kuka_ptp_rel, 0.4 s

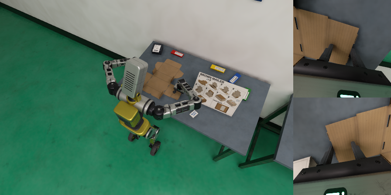R joints 86 45 -107 95 -92 67 -128, 456 -205 22, 0 7 -100, 3 100 7, 56. L joints 80 55 -98 89 -92 71 -147, 470 294 23, 0 -7 -100, 3 100 -7, 56. Torso joints 446. Base. Camera -351 -491 1459, 37 33 -87, 54 -84 -9

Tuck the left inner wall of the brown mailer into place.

R: PTP_REL {A1 -0.89, A2 -0.96, A3 -0.88, A4 -0.96, A5 -0.50, A6 -1.44, A7 0.22}
L: PTP_REL {A1 -1.15, A2 -0.84, A3 -0.29, A4 -0.94, A5 -0.50, A6 -1.22, A7 0.02}
SET_torso({t1 2.5})
